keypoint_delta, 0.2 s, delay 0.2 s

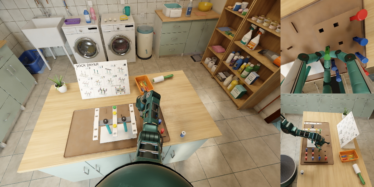R 18 777 496, -1 100 0, 75 1 -66, 16, tips 0 -16 152, 14 8 152, -14 8 152. Base. Head 5 49. Camera 1735, 0 75 66, 100 0 0

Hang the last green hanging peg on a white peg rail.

R495409493511500491488500511t500517491i478488486m521488486 B500500500
